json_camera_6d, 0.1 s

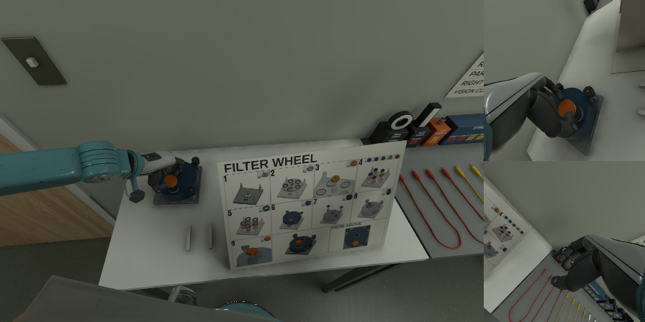R 507 -35 378, 0 61 79, -21 -77 60, 34, tips 15 22 125, 24 72 125, 6 71 125. L -202 56 627, 2 60 80, -57 67 -48, 19, tips 17 -23 107, 17 -68 108, 6 -45 63. Base. Head 10 52. Camera 620, 0 -61 -79
{"right": {"position": [0.507, -0.035, 0.378], "rotation": [-0.977, 0.168, -0.134, -0.215, -0.773, 0.598], "gripper": 0.034, "thumb": [0.015, 0.022, 0.125], "index": [0.024, 0.072, 0.125], "middle": [0.006, 0.071, 0.125]}, "left": {"position": [-0.202, 0.056, 0.627], "rotation": [0.824, 0.441, -0.355, -0.566, 0.667, -0.485], "gripper": 0.019, "thumb": [0.017, -0.023, 0.107], "index": [0.017, -0.068, 0.108], "middle": [0.006, -0.045, 0.063]}, "base": [0.000, 0.000, 0.000], "head": [0.181, 0.909]}

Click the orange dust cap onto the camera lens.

{"right": {"position": [0.507, -0.035, 0.379], "rotation": [-0.977, 0.168, -0.134, -0.215, -0.772, 0.598], "gripper": 0.035, "thumb": [0.015, 0.022, 0.124], "index": [0.024, 0.072, 0.125], "middle": [0.006, 0.071, 0.125]}, "left": {"position": [-0.202, 0.059, 0.632], "rotation": [0.824, 0.441, -0.355, -0.565, 0.667, -0.486], "gripper": 0.003, "thumb": [0.016, -0.033, 0.104], "index": [0.019, -0.057, 0.103], "middle": [0.006, -0.045, 0.063]}, "base": [0.000, 0.000, 0.000], "head": [0.180, 0.909]}
